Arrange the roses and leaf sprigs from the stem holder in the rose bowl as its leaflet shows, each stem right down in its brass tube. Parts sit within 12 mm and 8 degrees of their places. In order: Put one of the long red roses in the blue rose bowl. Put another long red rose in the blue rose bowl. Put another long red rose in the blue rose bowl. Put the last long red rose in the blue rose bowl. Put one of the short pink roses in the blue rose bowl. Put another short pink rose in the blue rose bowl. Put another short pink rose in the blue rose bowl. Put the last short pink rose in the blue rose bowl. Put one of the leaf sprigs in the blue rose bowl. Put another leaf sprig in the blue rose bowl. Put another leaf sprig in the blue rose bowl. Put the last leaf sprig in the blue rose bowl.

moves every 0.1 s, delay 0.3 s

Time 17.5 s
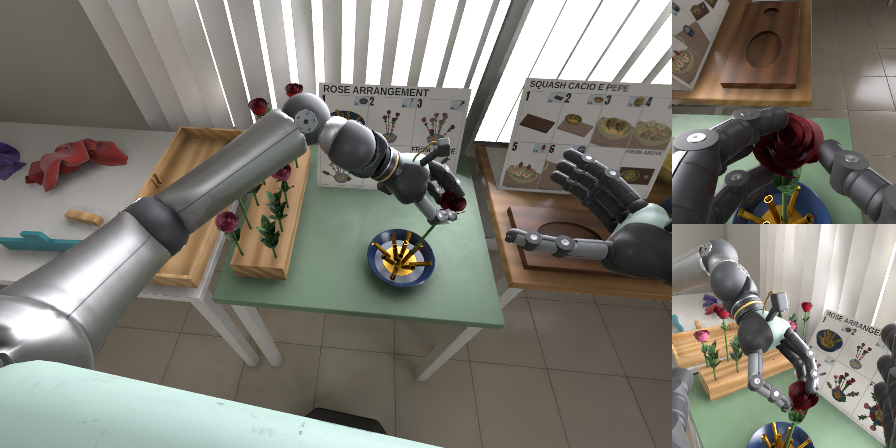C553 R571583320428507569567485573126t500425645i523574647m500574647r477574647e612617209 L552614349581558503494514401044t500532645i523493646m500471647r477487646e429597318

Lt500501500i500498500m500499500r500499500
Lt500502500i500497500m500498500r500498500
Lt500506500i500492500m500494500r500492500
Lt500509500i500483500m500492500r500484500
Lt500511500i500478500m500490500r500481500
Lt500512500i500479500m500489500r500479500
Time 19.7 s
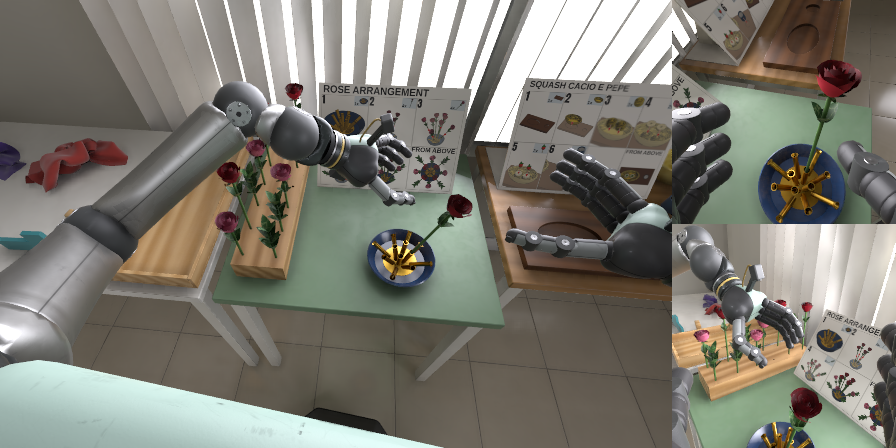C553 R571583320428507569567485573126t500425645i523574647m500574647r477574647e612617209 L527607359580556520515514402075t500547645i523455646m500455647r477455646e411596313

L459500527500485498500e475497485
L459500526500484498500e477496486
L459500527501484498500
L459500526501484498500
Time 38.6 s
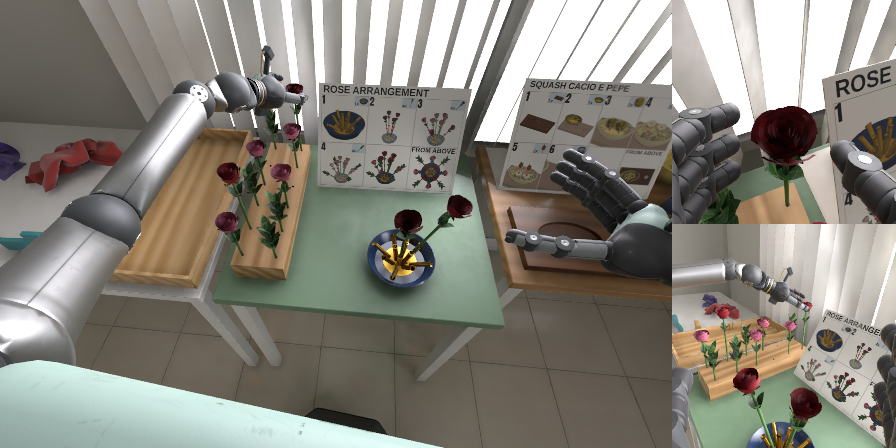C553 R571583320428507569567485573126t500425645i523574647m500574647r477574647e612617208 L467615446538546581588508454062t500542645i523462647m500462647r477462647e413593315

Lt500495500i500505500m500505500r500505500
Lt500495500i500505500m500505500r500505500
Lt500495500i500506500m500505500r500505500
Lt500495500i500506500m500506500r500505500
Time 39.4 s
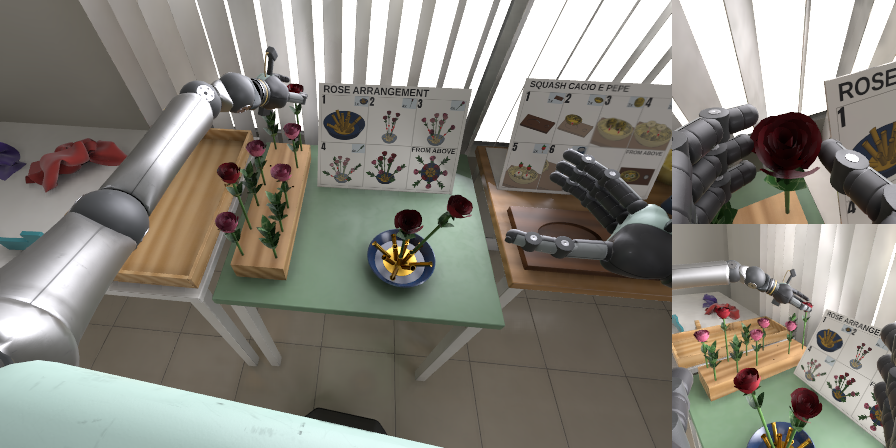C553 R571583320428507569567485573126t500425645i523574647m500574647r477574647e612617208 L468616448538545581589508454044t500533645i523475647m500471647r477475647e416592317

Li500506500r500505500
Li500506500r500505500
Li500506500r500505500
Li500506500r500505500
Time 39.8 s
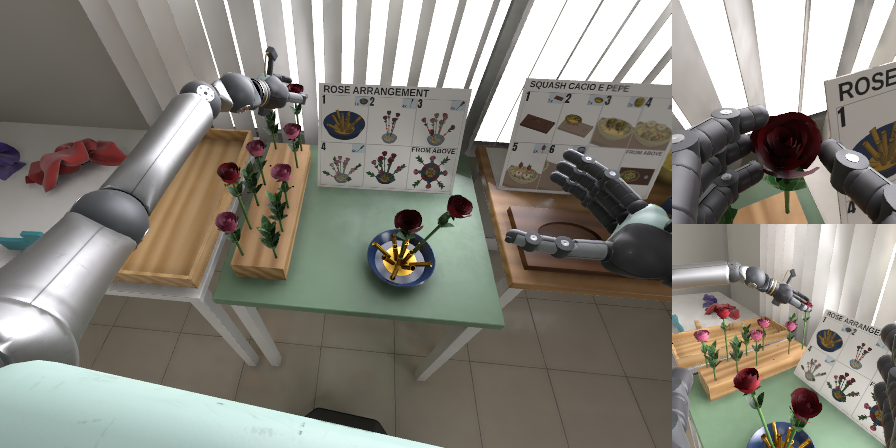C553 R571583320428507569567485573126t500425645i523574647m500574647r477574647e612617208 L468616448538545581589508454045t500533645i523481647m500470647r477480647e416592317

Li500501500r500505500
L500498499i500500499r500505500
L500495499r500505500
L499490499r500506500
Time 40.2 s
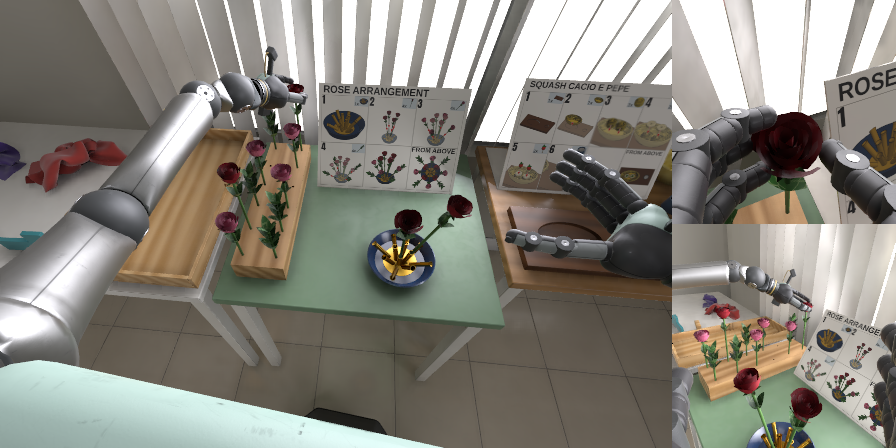C553 R571583320428507569567485573126t500425645i523574647m500574647r477574647e612617208 L468616448538545581589508454045t500534645i523486648m500471647r477486647e416592317

L499484499t500496499i500504499m500502499r500501499
L499479499t500492498i500506498m500504499r500502498
L500474499i500505499e498489505
L499472499e498487506
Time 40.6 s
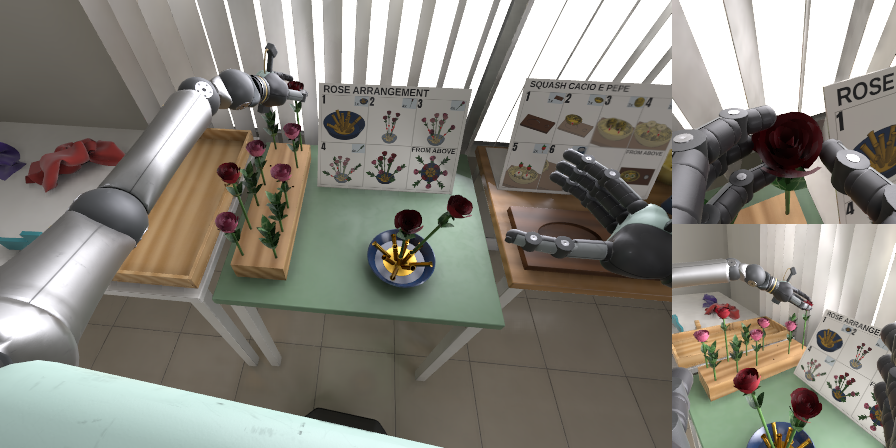C553 R571583320428507569567485573126t500425645i523574647m500574647r477574647e612617208 L468613448537546581589508454045t500534645i523486647m500471647r477489647e416591318

L499473499m500504499e500488506
L499474499e501489505
L500479499e502490505
L500485499
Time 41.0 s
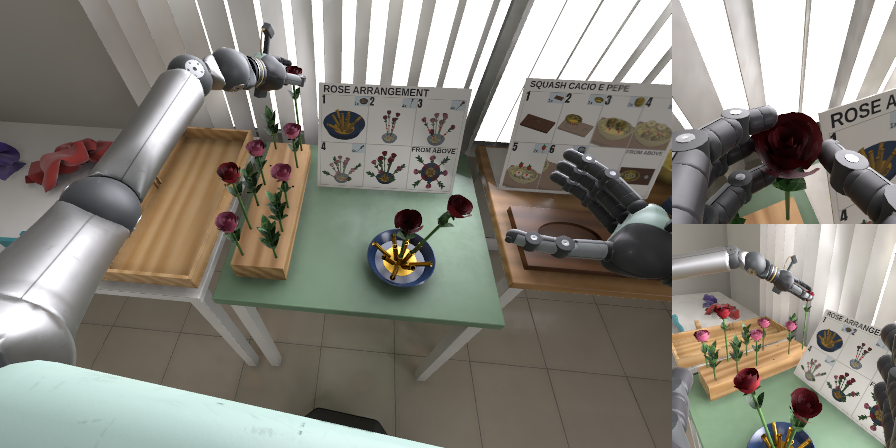C553 R571583320428507569567485573126t500425645i523574647m500574647r477574647e612617208 L468603448537545581589508454043t500532645i523486647m500472647r477489646e415588319

L500492499
L499496499
hold
hold
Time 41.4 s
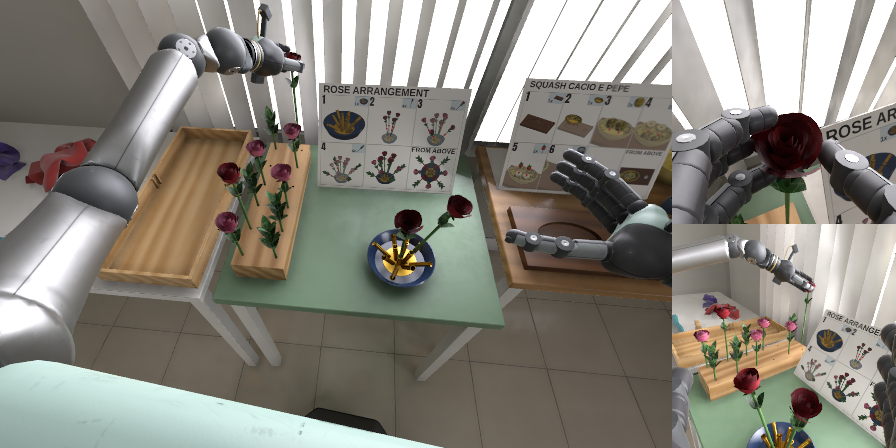C553 R571583320428507569567485573126t500425645i523574647m500574647r477574647e612617208 L468595448538545581589508454043t500532645i523486647m500472646r477489646e415584321

L507494492499503500500
L515489486498506500500
L523486479498509500500t500493499i500505498r500503499
L528487473497512501500
L531490468496513501500
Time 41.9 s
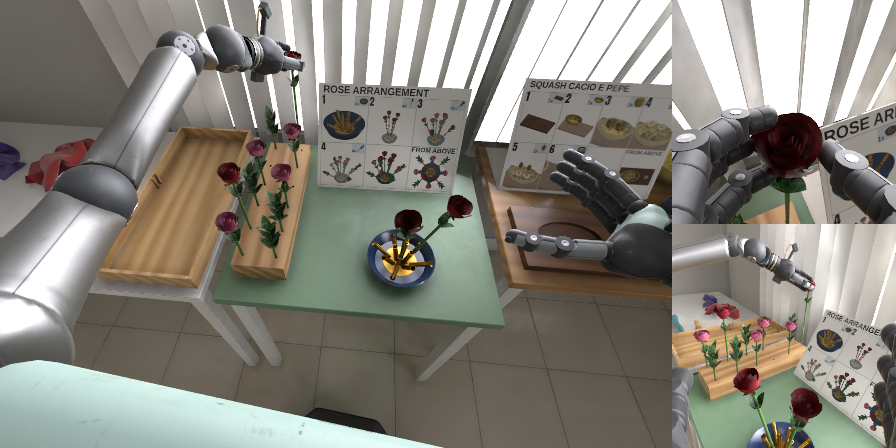C553 R571583320428507569567485573126t500425645i523574647m500574647r477574647e612617208 L470594447539546580588508453043t500532645i523486647m500472646r477489646e415584321

L533493465495514500500t500491498i500505498m500505499
L535497463495516500500r500503499e505496503
L535500463496516500500
L534503463496516499500
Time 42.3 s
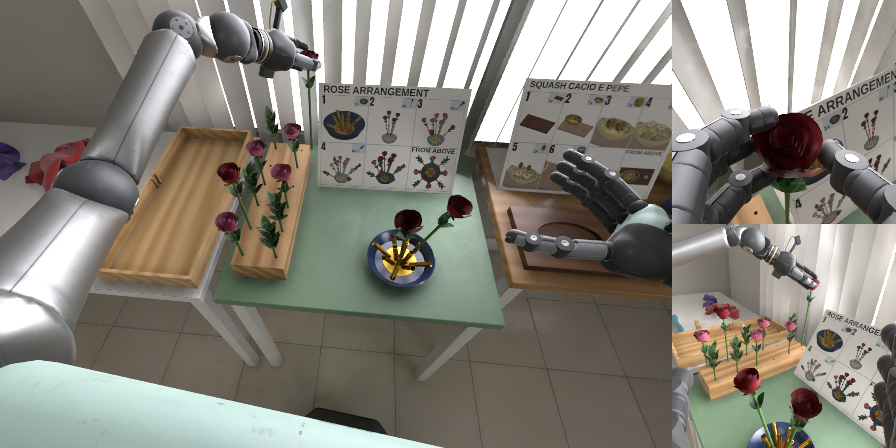C553 R571583320428507569567485573126t500425645i523574647m500574647r477574647e612617208 L482589436551550571579506439043t500533645i523487647m500472646r477489646e416583322

L535504463496516499500
L535504464496516499500
L535505464496516498500
L535506465496515498500
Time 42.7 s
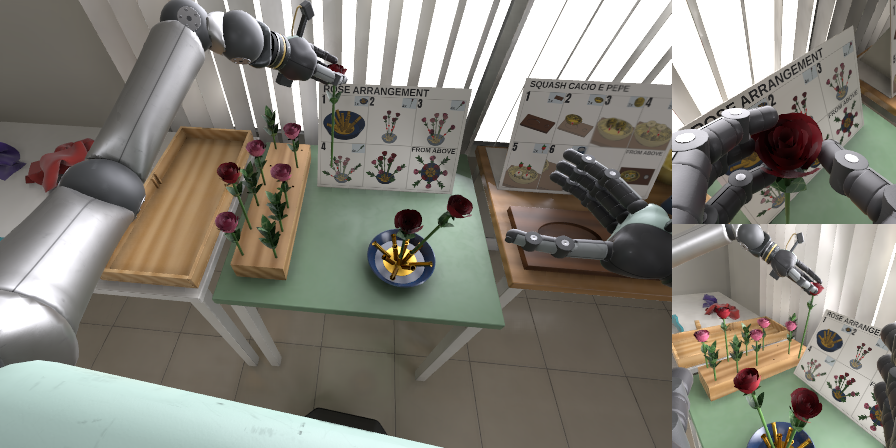C553 R571583320428507569567485573126t500425645i523574647m500574647r477574647e612617208 L499590418567554551561501420042t500532645i523487647m500472646r477489646e419583323

L535506465497515498500
L536505464497515498500
L535505464497515498500
L535505464498515497500e512496504
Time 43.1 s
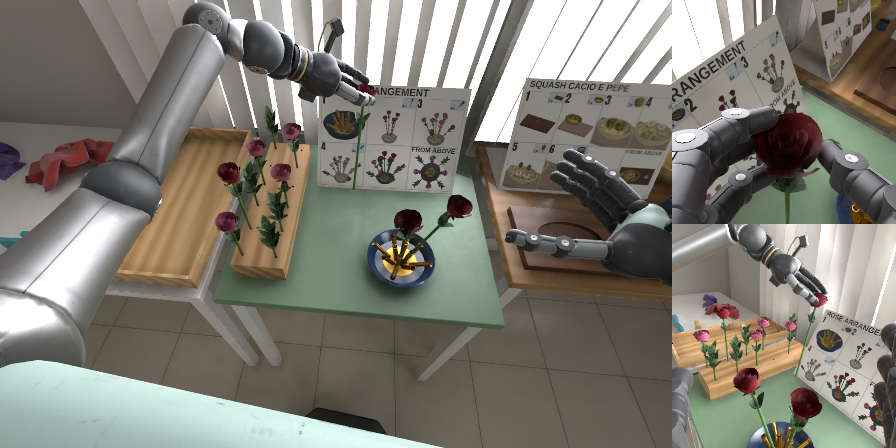C553 R571583320428507569567485573126t500425645i523574647m500574647r477574647e612617208 L514593404576555534543496410042t500532645i523487647m500472646r477489646e423585323

L534505465498515497500e511495504
L530504467498514498500e514496503
L528505470499512498500e512495504
L522504476499510498500e506491504
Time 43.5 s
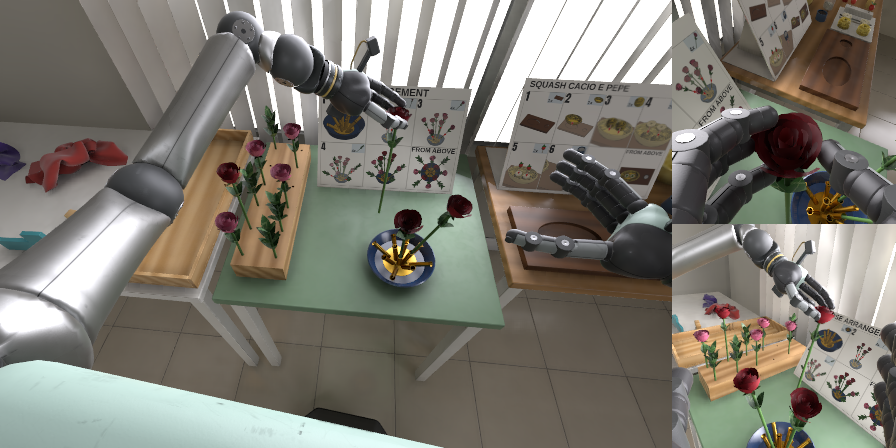C553 R571583320428507569567485573126t500425645i523574647m500574647r477574647e611617208 L532596386584553511519491402042t500532645i523487647m500472646r477489646e431585324

L515503482499508498500e504491504
L507501490
hold
hold
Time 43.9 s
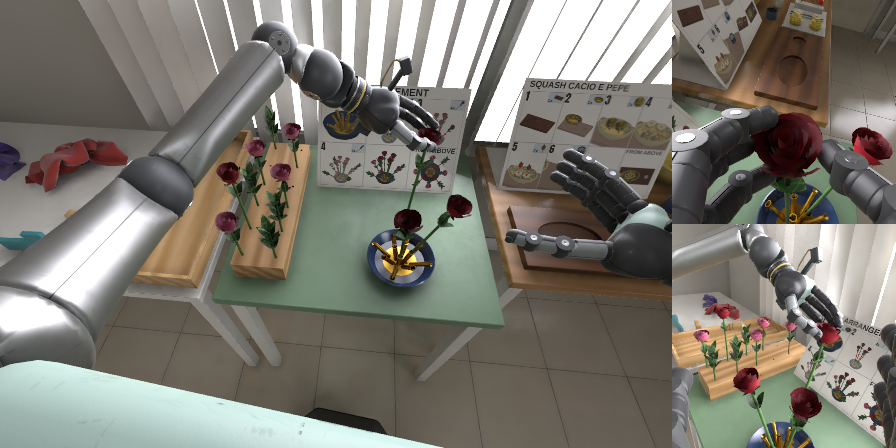C553 R571583320428507569567485573126t500425645i523574647m500574647r477574647e611617208 L543598375586551496502489401042t500532645i523487647m500472646r477489646e434582326

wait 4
L498499499
hold
hold
hold
L498500499
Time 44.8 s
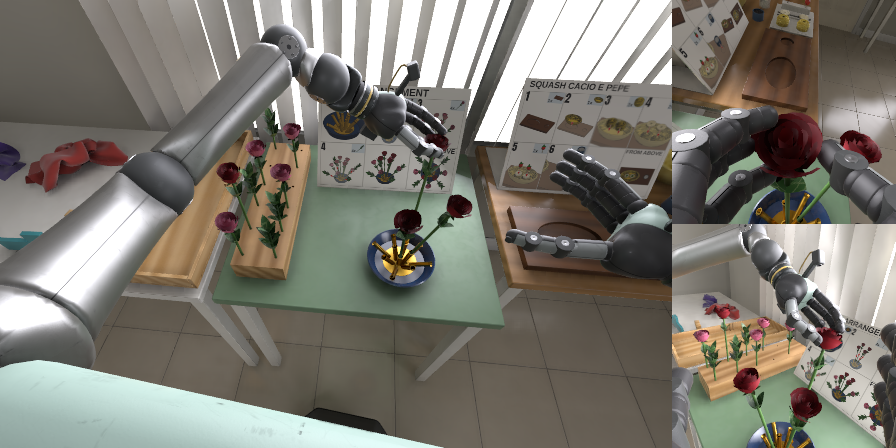C553 R571583320428507569567485573126t500425645i523574647m500574647r477574647e611617208 L545598373586550494500488401042t500532645i523487647m500472646r477489646e434583326

L498502501
L497503502
L498504500
L499504498
L499504498
L499504498
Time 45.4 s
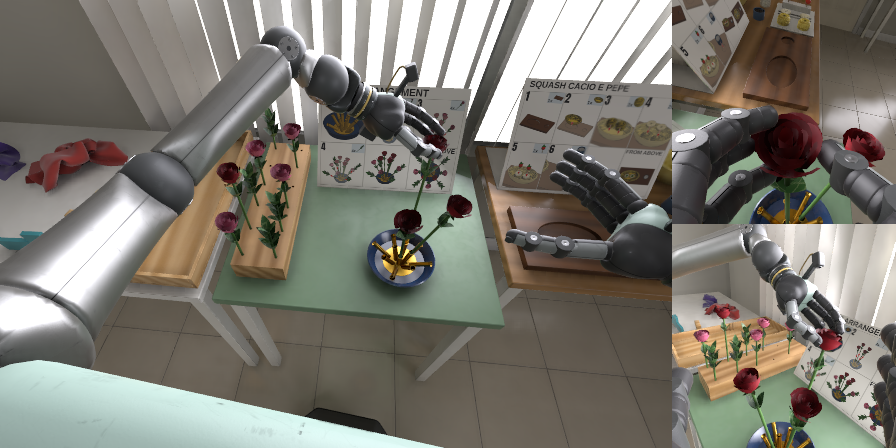C553 R571583320428507569567485573126t500425645i523574647m500574647r477574647e612617208 L544600374586550494500488401042t500532645i523487647m500472646r477489646e434583326

L499505498
L500505498
L499504498
L498504497
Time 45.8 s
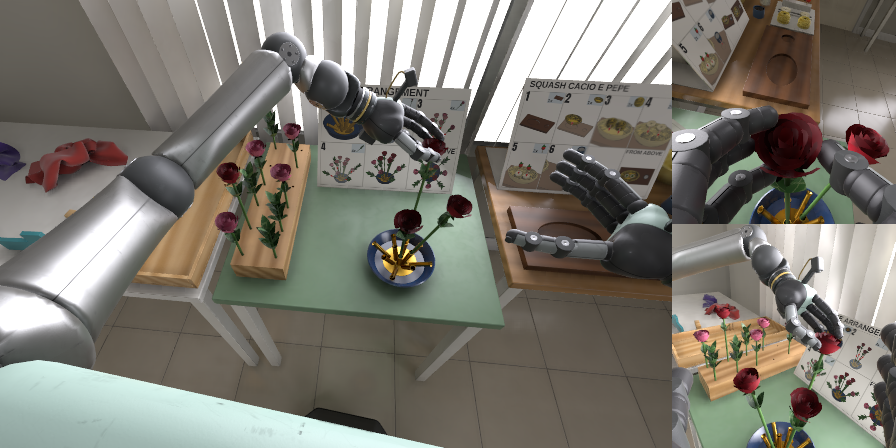C553 R571583320428507569567485573126t500425645i523574647m500574647r477574647e612617208 L544602374586550494500488401042t500532645i523487647m500472646r477489646e434584325

L498504498
L498505498
L498505497
L498505497
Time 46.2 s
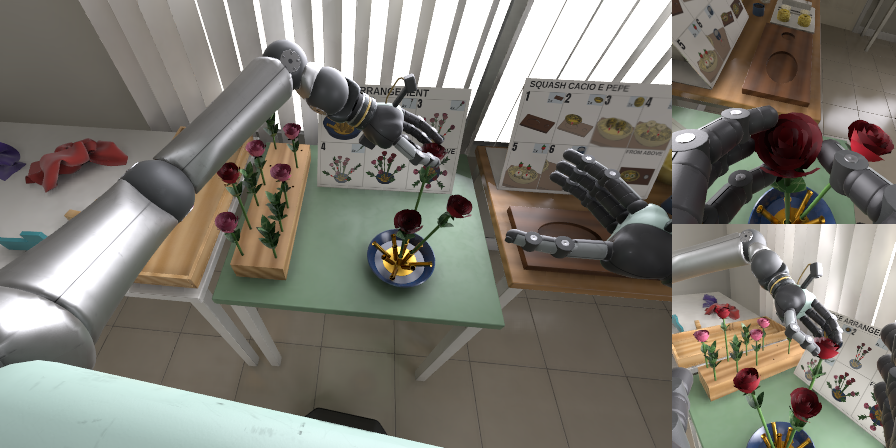C553 R571583320428507569567485573126t500425645i523574647m500574647r477574647e612617208 L544605373586550494500488401042t500532645i523487647m500472646r477489646e434586324

L498504498
L498504498
L498504498
L498505498
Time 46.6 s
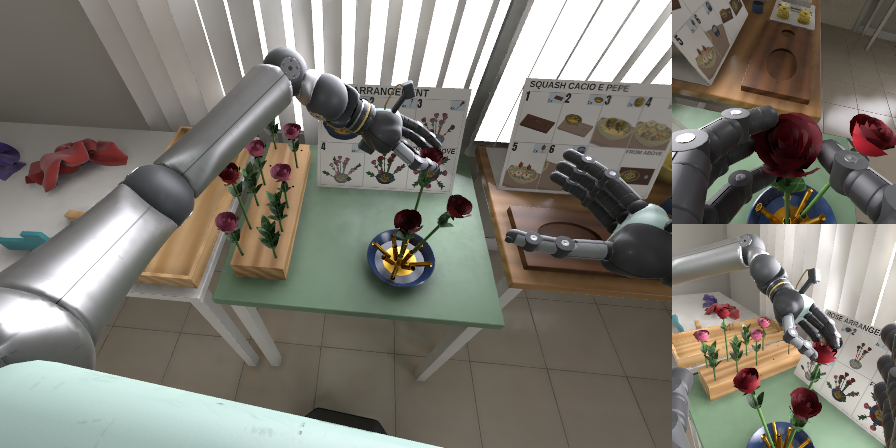C553 R571583320428507569567485573126t500425645i523574647m500574647r477574647e612617208 L544607373586550494500488401042t500532645i523487647m500472646r477489646e433587324

L498505498
L498505498
L498505498
L498504498
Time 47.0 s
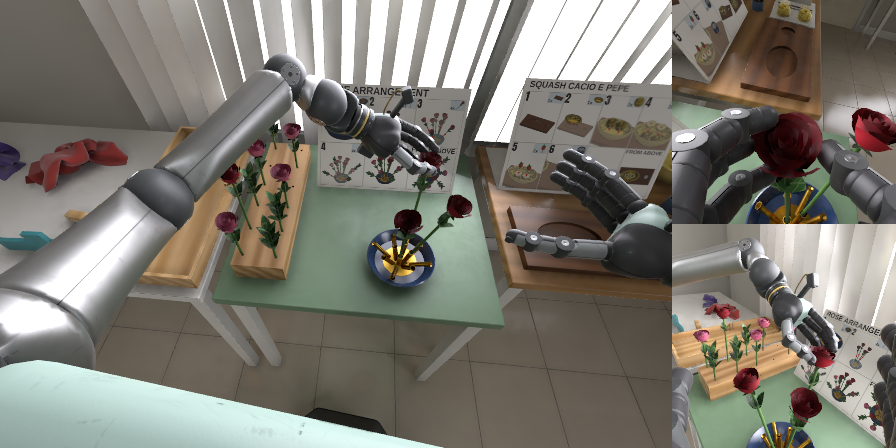C553 R571583320428507569567485573126t500425645i523574647m500574647r477574647e612617208 L544609372586550494500488401042t500532645i523487647m500472646r477489646e433588323

L498504498
L498504498
L498505498
L498505498
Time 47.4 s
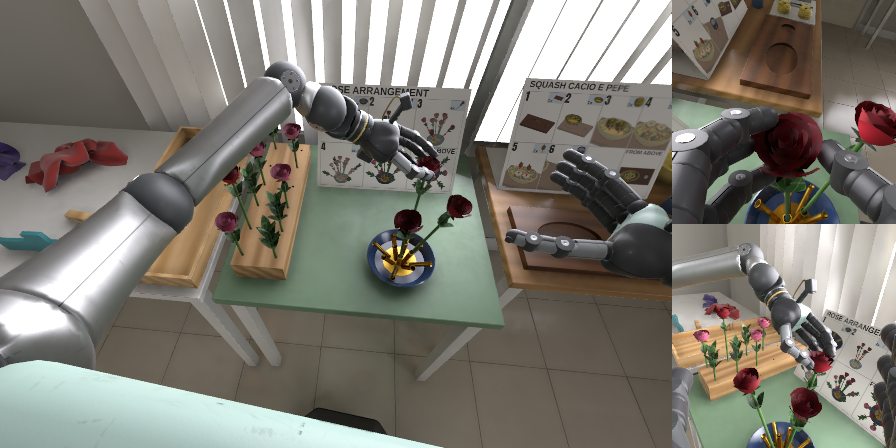C553 R571583320428507569567485573126t500425645i523574647m500574647r477574647e612617208 L544612372586550494500489401042t500532645i523487647m500472646r477489646e432590322

L498505497
L499505497
L499504498
L499499499
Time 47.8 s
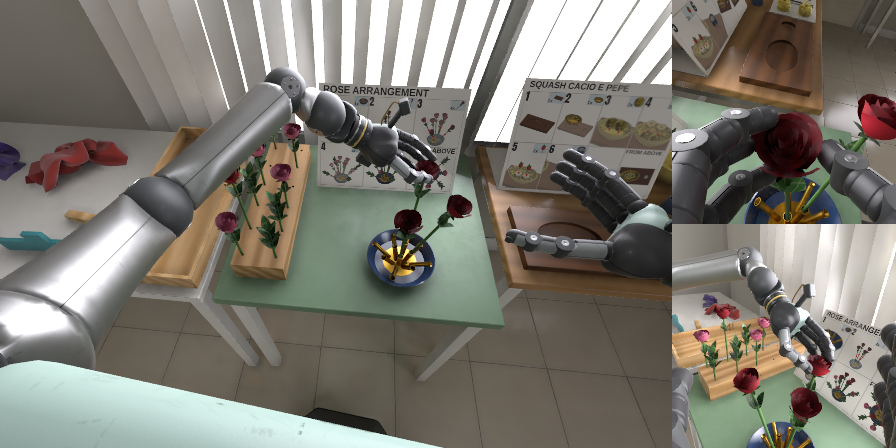C553 R571583320428507569567485573126t500425645i523574647m500574647r477574647e612617208 L543614371586550494500488401042t500532645i523487647m500472646r477489646e432591322

hold
hold
hold
hold
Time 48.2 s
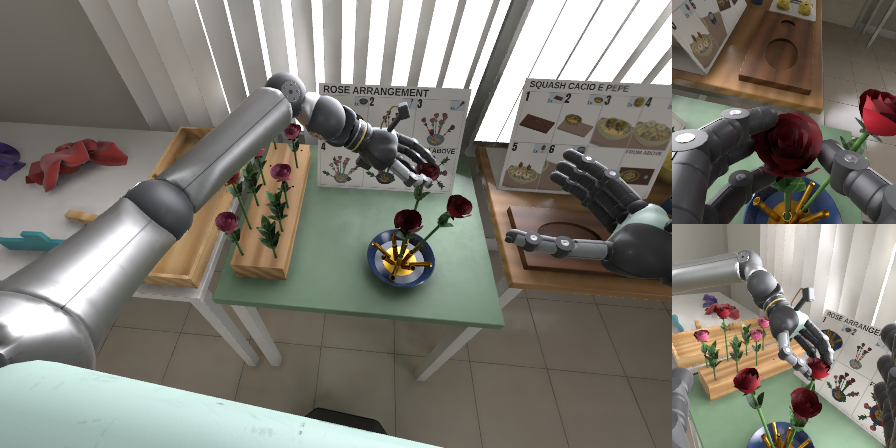C553 R571583320428507569567485573126t500425645i523574647m500574647r477574647e612617209 L543615371586550494500489401042t500532645i523487647m500472646r477489646e432592321

hold
Lt500492499m500506499
Lt500496499i500502499m500503499r500501499
Lt500501500i500499500m500499500r500499500
hold
Li500499500m500499500r500499500
Lt500501500i500499500m500499500r500499500
Lt500502500i500498500m500498500r500498500
Lt500506500i500494500m500494500r500493500
Lt500509500i500485499m500492500r500485500
Lt500511500i500482499m500490500r500476499
Lt500512500i500474499m500489500r500475500
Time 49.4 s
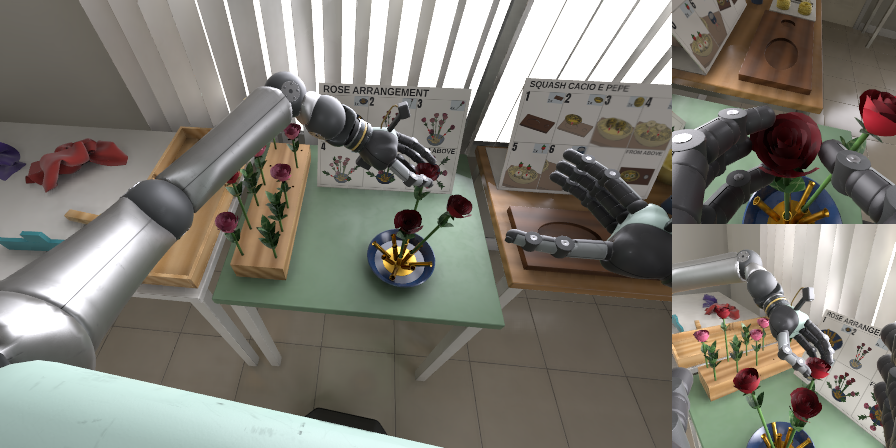C553 R571583320428507569567485573126t500425645i523574647m500574647r477574647e612617208 L543615371586550494500488401047t500534645i523484647m500469646r477487646e432592321

Lt500512500i500481500m500488500r500480500
Lt500508500i500489500m500492500
Lt500504500m500497500r500495500
Lt500501500m500501500
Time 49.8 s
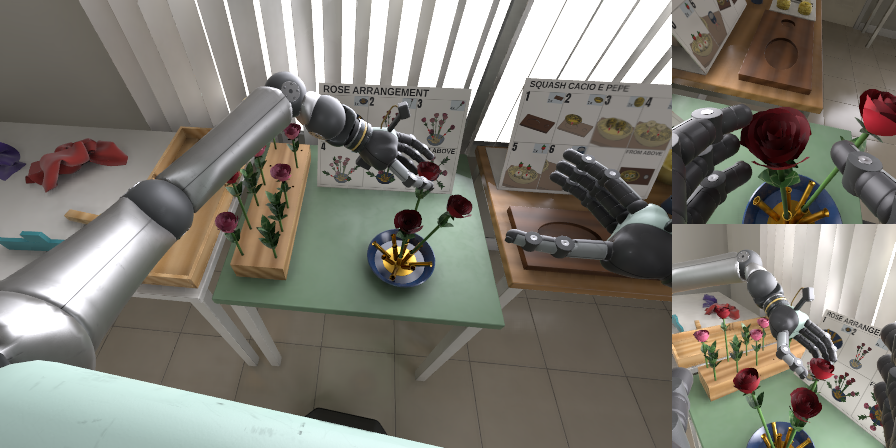C553 R571583320428507569567485573126t500425645i523574647m500574647r477574647e612617208 L543616371586550494500488401067t500544645i523466646m500459647r477466646e432592321

L495497500t500499500m500502500
L490494500t500498500m500502500
L483490500t500497500
L476486500t500497500m500501500
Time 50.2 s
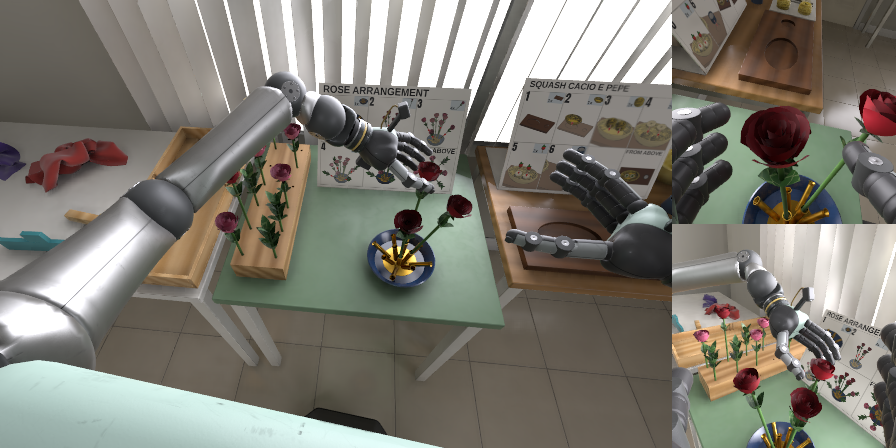C553 R571583320428507569567485573126t500425645i523574647m500574647r477574647e612617208 L543615371586550494500488401081t500551645i523455646m500453647r477455646e432592321

L469484501501498500500t500497500
L464483499502495501500
L458484498503492502500
L453486496504490502500
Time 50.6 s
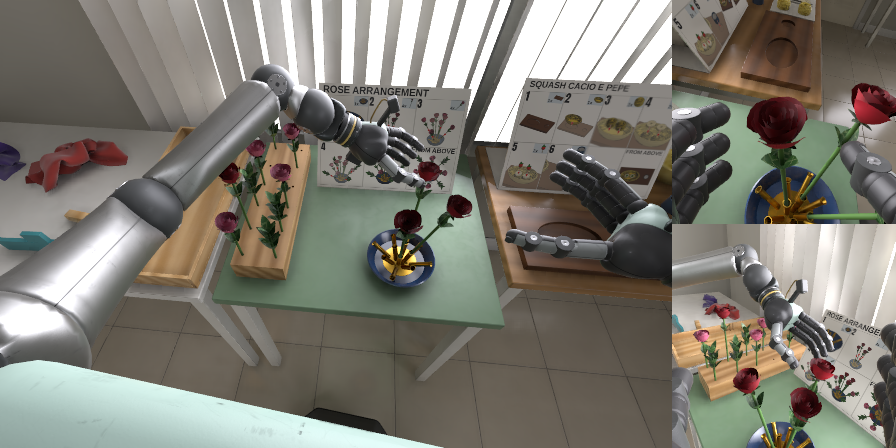C553 R571583320428507569567485573126t500425645i523574647m500574647r477574647e611617208 L535611372586550495500489401077t500549645i523455646m500454647r477455646e424591321

L451488495504489501500
L450489495504489500500
L450490495503490501500
L450491495503490501500
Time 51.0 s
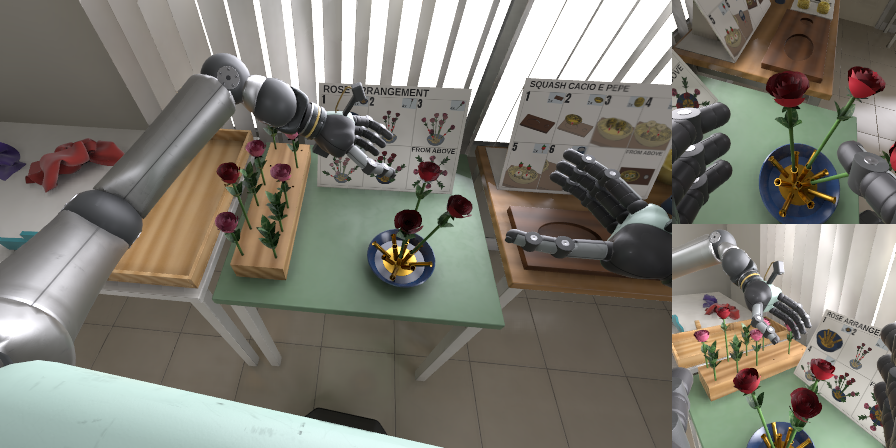C553 R571583320428507568567485573126t500425645i523574647m500574647r477574647e612617208 L517605371585552508514494401075t500547645i523455646m500454647r477455646e406593313

L451491495504490500500
L451491494504490500500e459490467
L451491494503490500500
L451491495503489500500
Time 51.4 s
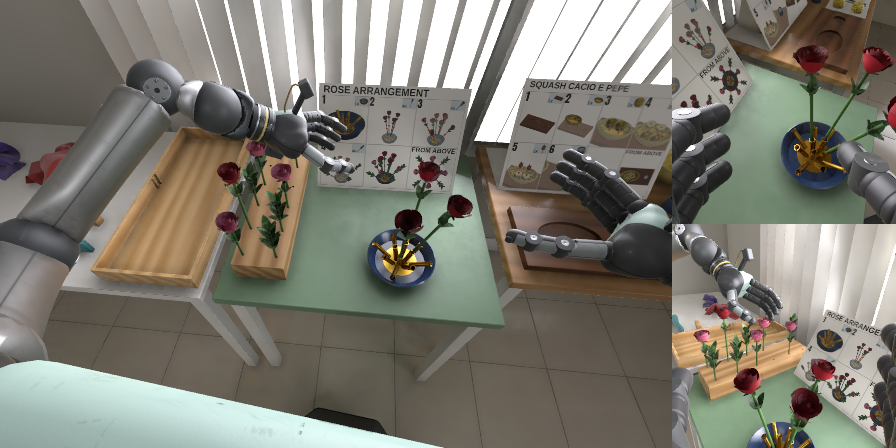C553 R571583320428507568567485573126t500425645i523574647m500574647r477574647e612617209 L497601370582552523528499404075t500547645i523455646m500454647r477455646e393593304

L451491495503489500500
L450492494503490500500
L454494494503491499500e475482460
L459497494502492499500e488504464
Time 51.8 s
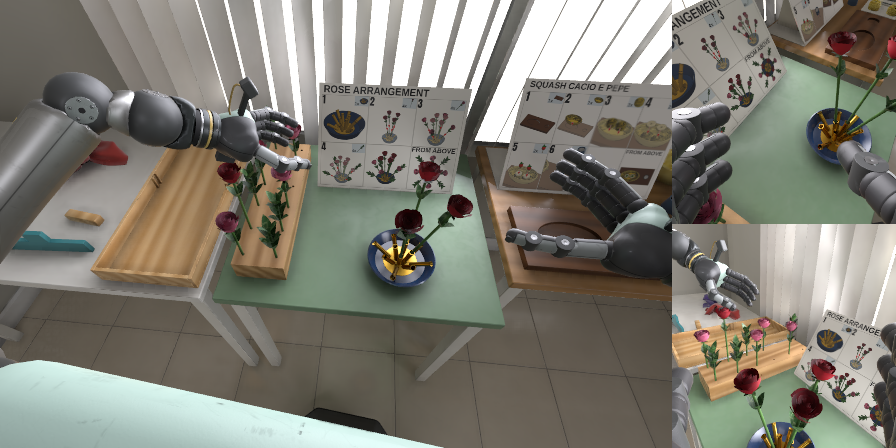C553 R571583320428507568567485573126t500425645i523574647m500574647r477574647e612617209 L473597368576551541545504411075t500547645i523455646m500454647r477455646e371585283

L460502494502492499500e500524468
L458509494502491499500e505531466
L457516492501491499500e506529464
L463523490501493500500
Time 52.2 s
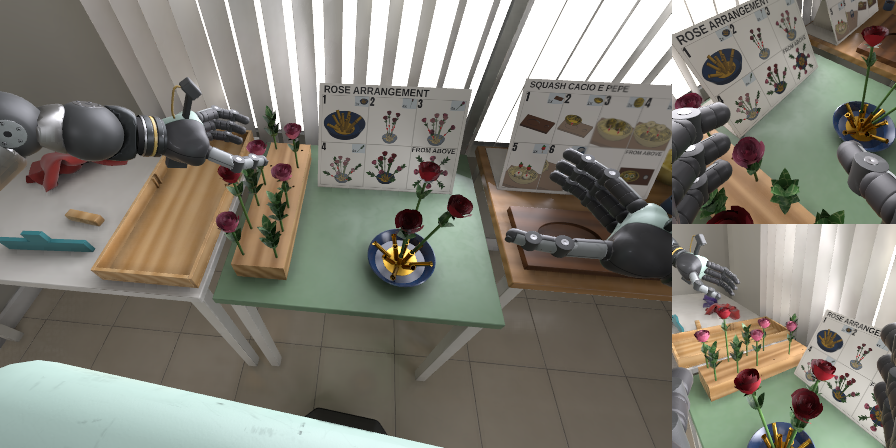C553 R571583321428507568567485573126t500425645i523574647m500574647r477574647e612617209 L456594367571548551555507417075t500547645i523455646m500454647r477455646e364581271

L471527491501494500500
L481525493500496500500
L489520494499497499500
L495511496
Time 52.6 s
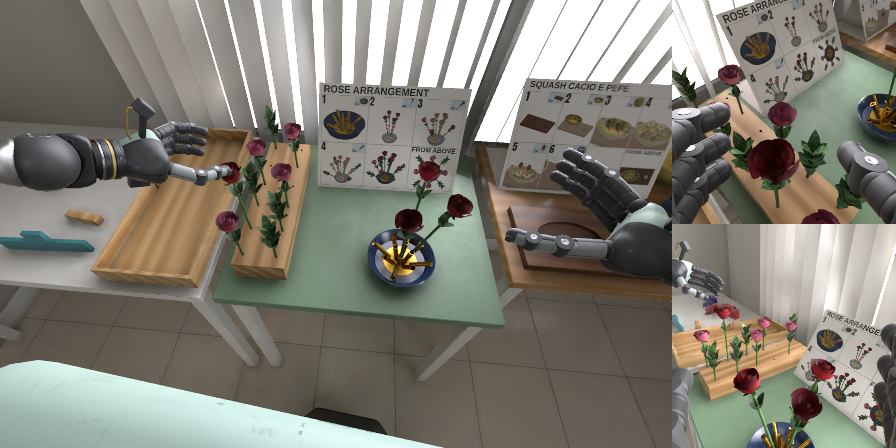C553 R571582321428507568567485573126t500425645i523574647m500574647r477574647e612617209 L436602363564546561566508425075t500547645i523455646m500454647r477455646e368596252

hold
L500499499
hold
hold
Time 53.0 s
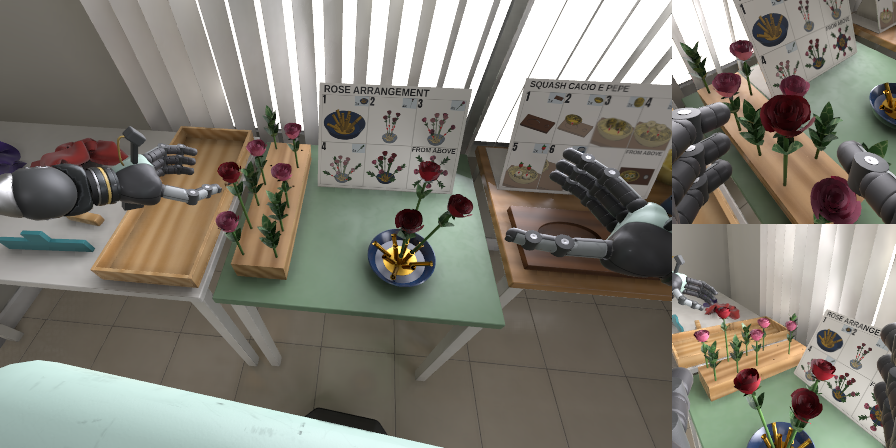C553 R571582321428507569567485573126t500425645i523574647m500574647r477574647e612617209 L432609362563545563568507427075t500547645i523455646m500454647r477455646e370599247

hold
L501499499
L502499499
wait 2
L501500500t500501500i500501500r500501500
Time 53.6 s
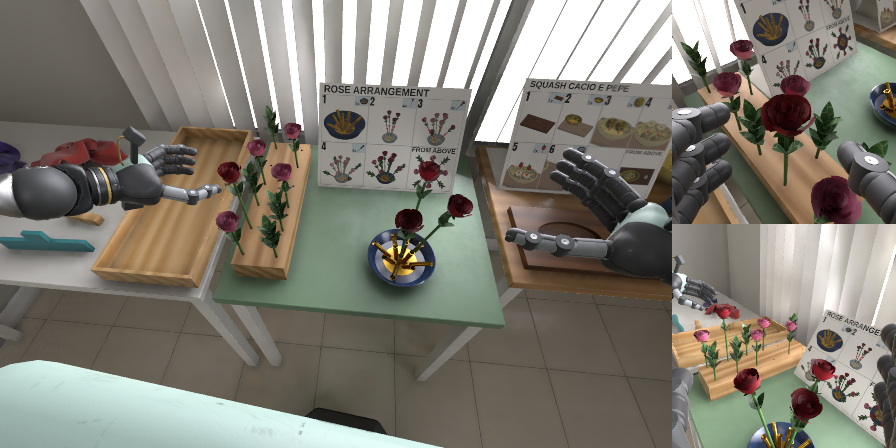C553 R571582321428507569567485573126t500425645i523574647m500574647r477574647e612617209 L432609362563546563568507427075t500547645i523455646m500454647r477455646e370599247

L505503504t500497500i500504500m500504500r500504500
L510506509t500496500i500506500m500505500r500506500
L514508512t500496500m500505500
L515510513t500495500i500505500m500505500r500505500
L513508511501500500500t500495500i500505500m500505500r500505500
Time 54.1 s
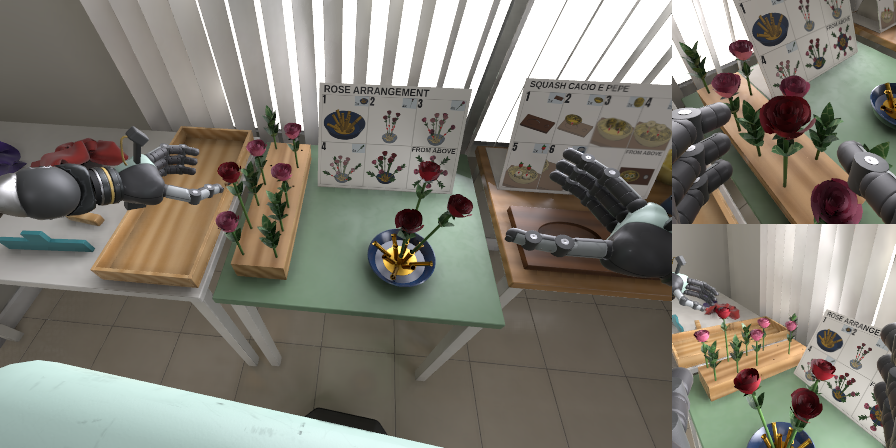C553 R571582321428507569567485573126t500425645i523574647m500574647r477574647e612617209 L433610363563546563568507427074t500547645i523456646m500455647r477456646e370600249

L510506509t500495500i500505500m500505500r500505500
L507504505t500495500i500505500m500505500r500505500
L504502502t500495500i500505500m500505500r500505500
L502500501t500495500i500505500m500505500r500505500
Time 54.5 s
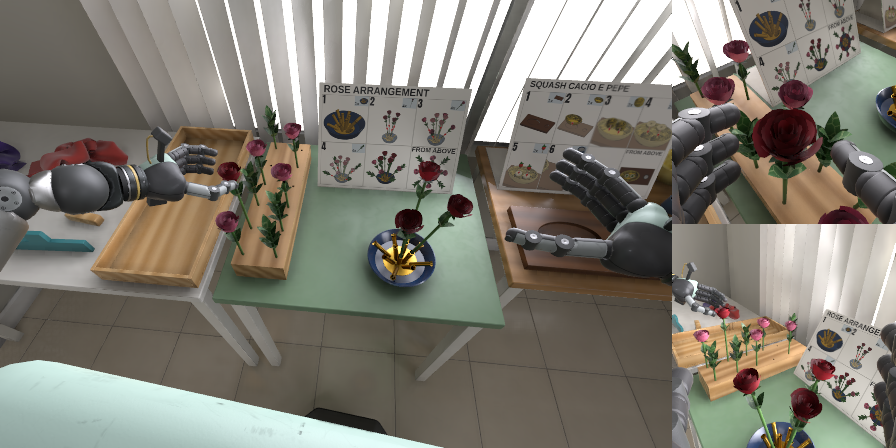C553 R571582321428508569567485573126t500425645i523574647m500574647r477574647e612617209 L439614368563546563568507427063t500542645i523462646m500461647r477462646e371601254

Lt500495500i500504500m500505500r500505500
Lt500495500i500504500m500505500r500505500
Lt500495500i500504500m500505500r500505500
Lt500498500i500504500m500501500r500504500
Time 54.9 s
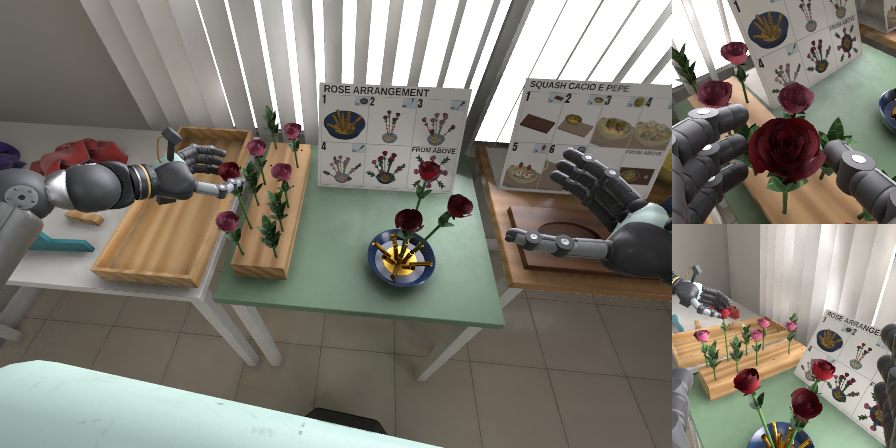C553 R571582321428507569567485573126t500425645i523574647m500574647r477574647e612617209 L441615371563545564568508427051t500536645i523469646m500468647r477469646e372602256

Lt500501500i500504500r500504500
Lt500501500i500504501r500504501
Li500504501r500504501
Li500505500r500505500
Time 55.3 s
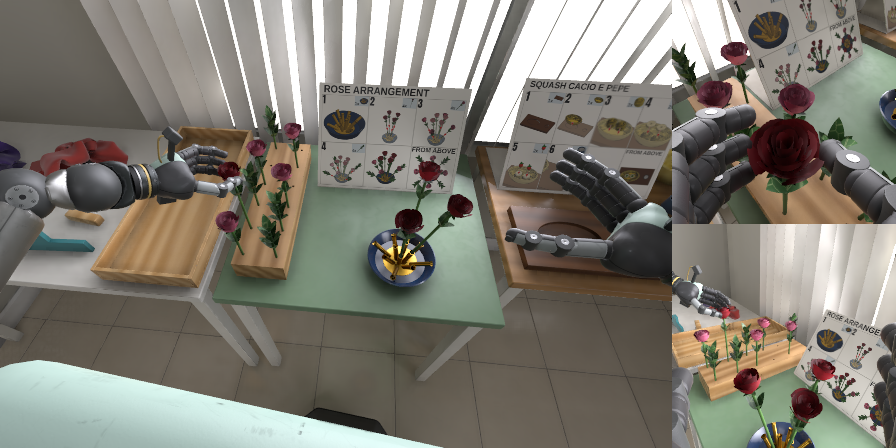C553 R571582321428507569567485573126t500425645i523574647m500574647r477574647e612617209 L441615371562545564568508427046t500533645i523473646m500470647r477474646e372602256

Li500506500r500506500
Li500506500r500506500
Li500506500r500506500
Li500506500r500506500
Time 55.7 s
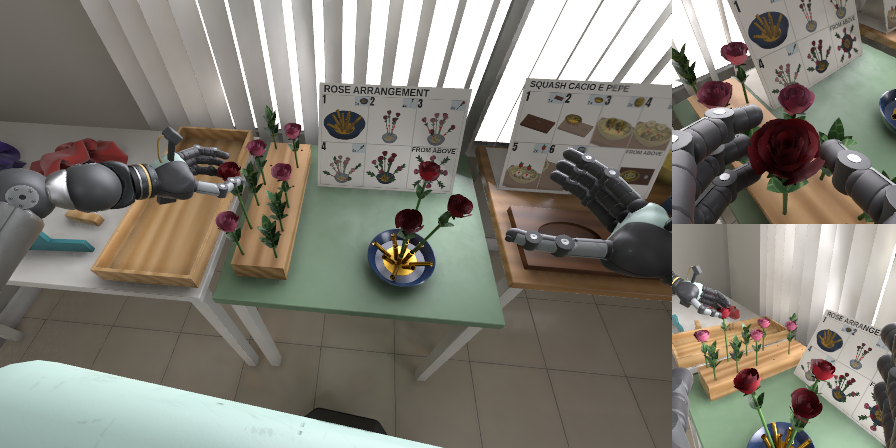C553 R571582321428507569567485573126t500425645i523574647m500574647r477574647e612617209 L441615371563545564568508427047t500534645i523478647m500470647r477479647e372602256

Li500506500r500501500
Li500506500r500500499
Li500506500
Li500506500
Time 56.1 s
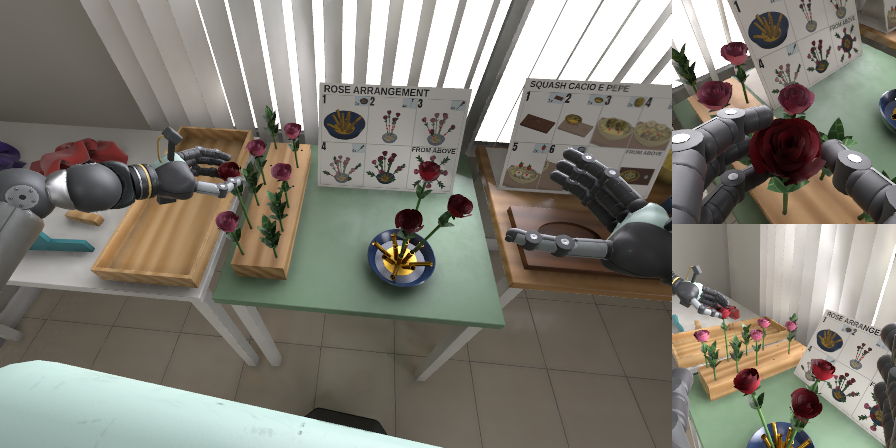C553 R571582321428507569567485573126t500425645i523574647m500574647r477574647e612617209 L441615371563545564568508427047t500535645i523485647m500470647r477484648e372602256

Li500506500
Lt500497500i500501499m500502500r500502500
Lt500493499i500501498m500504499r500504499
Lt500490498i500502498m500505499r500506498
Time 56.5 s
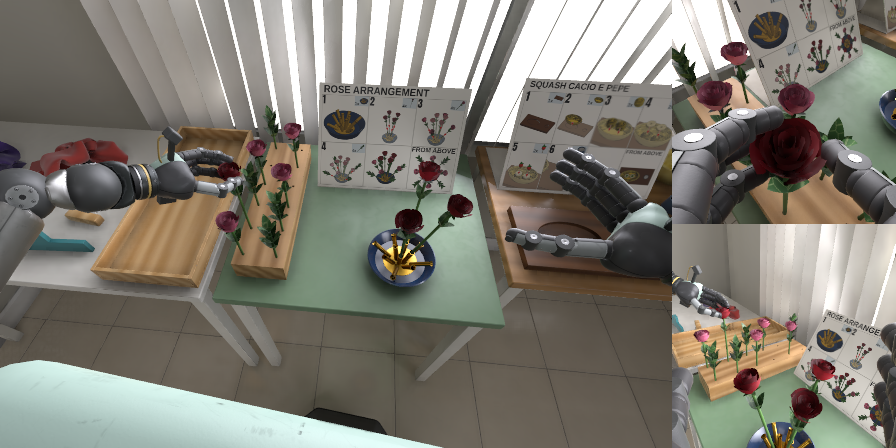C553 R571582321428507569567485573126t500425645i523574647m500574647r477574647e612617209 L441615371563545564568508427047t500535645i523491647m500470647r477483647e372602256

Lt500492498i500502499m500504499r500504498
Lt500494499r500505499
hold
L500495498
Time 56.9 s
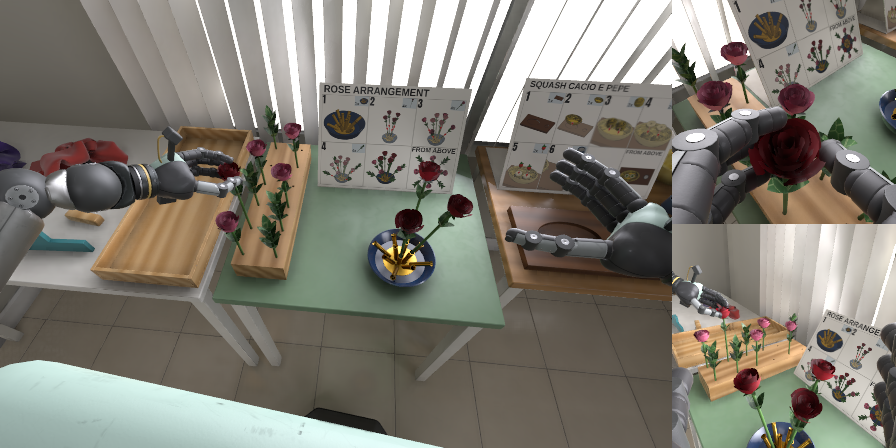C553 R571582321428507569567485573126t500425645i523574647m500574647r477574647e612617209 L441615371562545564568508427044t500533645i523493646m500471647r477484646e372602256

L500490498
L500485499
L500480499
L500476499
L500473499
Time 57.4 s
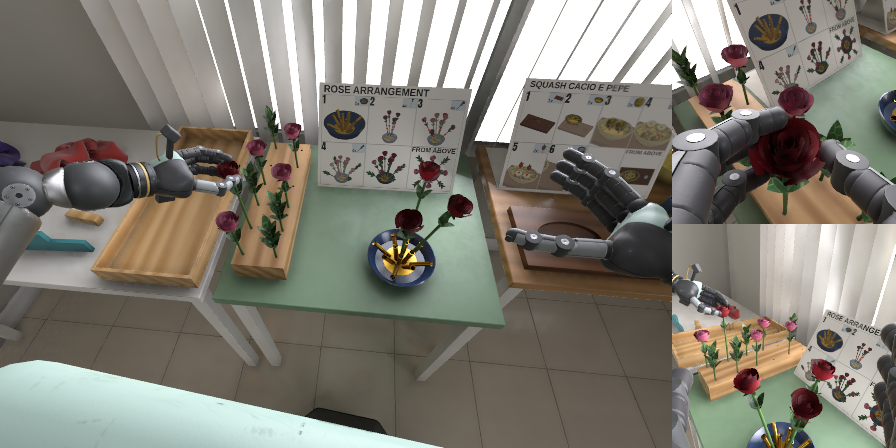C553 R571582321428507569567485573126t500425645i523574647m500574647r477574647e612617209 L441613370562545564568508427044t500533645i523493646m500471647r477485647e372601257

L500473499
L500474499
L500479499
L500484499
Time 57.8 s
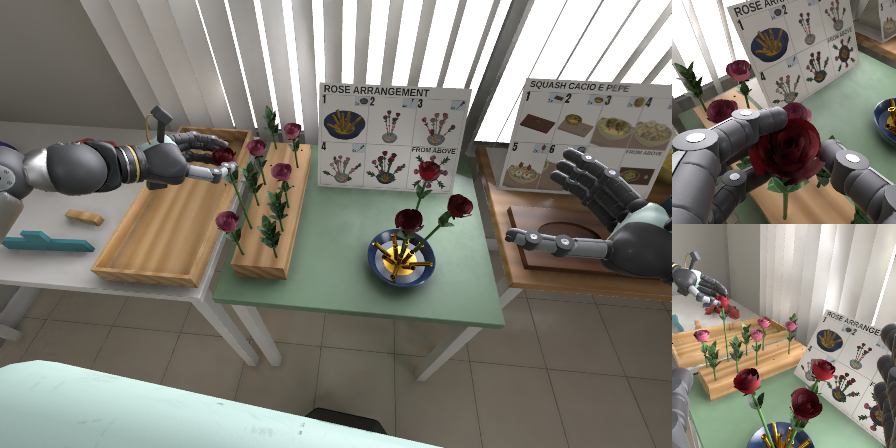C553 R571582321428507569567485573126t500425645i523574647m500574647r477574647e612617209 L441602370562545564568508427044t500533645i523493646m500471647r477485647e369596261

L500491499
hold
hold
L502488500501501501500
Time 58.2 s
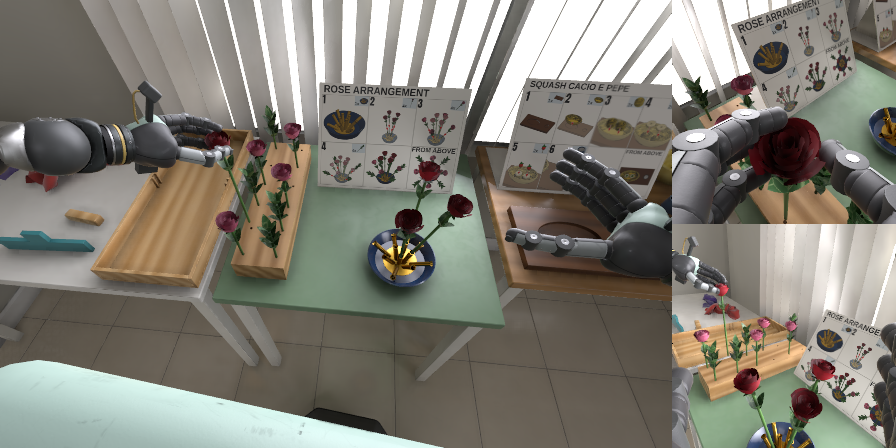C553 R571582321428507569567485573126t500425645i523574647m500574647r477574647e612617209 L441594370563545564568508427044t500533645i523493646m500471647r477485647e367592263

L505476502
L509465503502501501500i500501500
L512458502503502501500e492468518
L517453501503503501500
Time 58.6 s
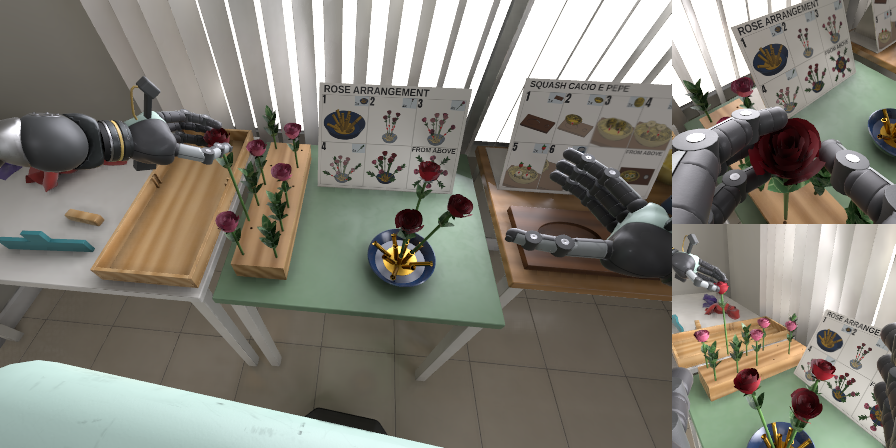C553 R571582321428507569567485573126t500425645i523574647m500574647r477574647e612617209 L442591371563545563568509427044t500533645i523493646m500471647r477485647e366589266

L521451501503504501500
L523460499503505501500e502474526
L525468498503506500500e513500531
L532477497503508499500i500501500e523515538
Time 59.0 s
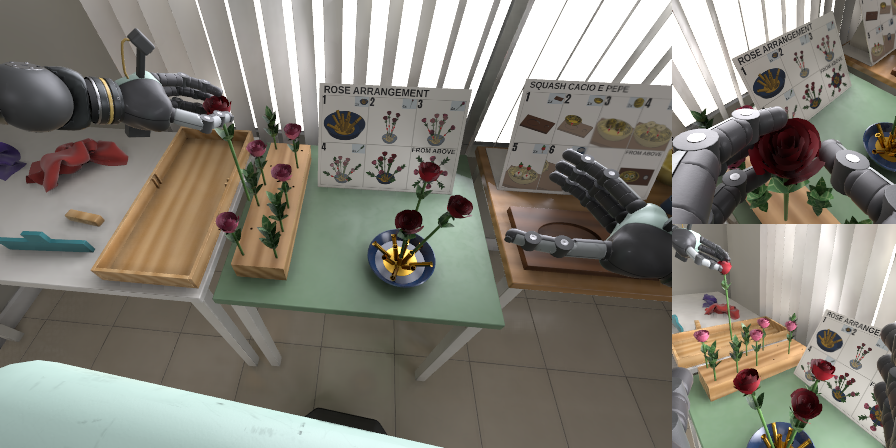C553 R571583321428507569567485573126t500425645i523574647m500574647r477574647e612617209 L447576372564544563566512426044t500533645i523493646m500471647r477485647e364578272

L542491495502511499500e526516537
L548505492500513499500
L547517491499513498500m500504499
L544526492499513497500
